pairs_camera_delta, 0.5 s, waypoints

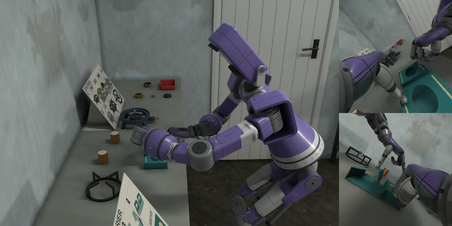R -23 165 1685, -63 72 30, -77 -55 -32, 0, tips 21 44 80, 17 51 125, 6 44 75, -10 40 66. L -109 146 1629, 2 66 75, 2 75 -66, 72, tips 15 13 123, 16 -106 124, 6 -44 74, -10 -40 66. Base. Camera 946, -3 -89 -45

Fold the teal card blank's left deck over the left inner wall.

R: position x=-1 y=+7 z=+4 rotation rx=+0.4 ry=+0.9 rz=-0.6 thumb thumb_x=+0 thumb_y=+1 thumb_z=+0 index index_x=-1 index_y=-2 index_z=-2 middle middle_x=+0 middle_y=+0 middle_z=+0 ring ring_x=+0 ring_y=+0 ring_z=+1 | L: position x=-1 y=+14 z=+16 rotation rx=-0.1 ry=-0.7 rz=+0.1 grip=-1 thumb thumb_x=+0 thumb_y=-1 thumb_z=+0 index index_x=+0 index_y=+1 index_z=+0 middle middle_x=+0 middle_y=+0 middle_z=+0 ring ring_x=+0 ring_y=+1 ring_z=-1 | base forward=+0 left=+0 turn_left=+0.0
